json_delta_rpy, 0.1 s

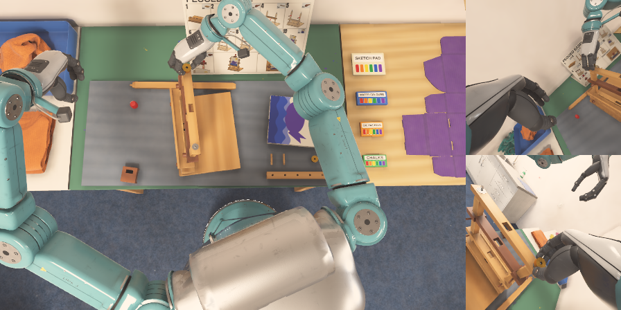R 597 -23 333, 6 21 -98, -1 98 21, 16, tips 15 31 124, 24 63 125, 7 62 125. L 561 223 508, 0 0 -100, -91 42 0, 33, tips 15 -23 125, 24 -70 125, 7 -71 126. Base. Camera 188 13 1154, 16 -7 -98, -38 -93 0

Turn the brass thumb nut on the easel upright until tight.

{"right": {"position": {"x": 0.9, "y": -0.6, "z": -1.1}, "rotation": {"roll": 0.0, "pitch": 1.6, "yaw": -7.5}, "grip": 0.01}, "left": {"grip": 0.35}}
